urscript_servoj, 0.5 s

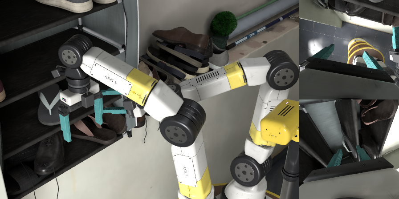R joints -10 -7 42 122 87 -28 17, 501 167 268, 88 37 -29, -30 -2 -95, 55. L joints 3 -4 -15 69 -11 111 -23, 373 356 320, 0 0 -100, 0 -100 0, 110. Camera -590 1046 1189, 59 -59 -55, -71 -70 0
servoj([-0.1697, -0.1265, 0.7308, 2.1315, 1.5245, -0.4814, 0.2886]) # right
rq_move(128) # right
servoj([0.0595, -0.0726, -0.2675, 1.2083, -0.1837, 1.9459, -0.3990]) # left
rq_move(0) # left

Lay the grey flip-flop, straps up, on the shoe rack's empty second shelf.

halt
